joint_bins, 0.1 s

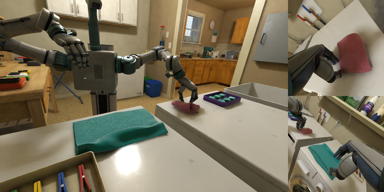R joints 126 52 91 127 88 59 -161, 389 41 203, 8 28 -96, 61 75 27, 36, tips 15 22 122, 21 73 123, 4 73 123, -13 74 120, -28 75 108. L joints 67 136 111 135 -88 -78 87, 300 538 19, -5 4 -100, -57 -82 0, 26, tips 15 -27 122, 21 -68 123, 4 -68 123, -12 -68 120, -27 -70 108. Torso joints 665. Camera 936 249 284, -93 8 -35, 6 100 5

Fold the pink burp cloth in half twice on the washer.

128 127 128 127 128 128 128 100 128 128 128 128 128 128 128 128 128 128 128 128 128 128 128 128 127 125 128 125 130 129 71 128 128 128 128 128 128 128 128 128 128 128 128 128 128 128 128
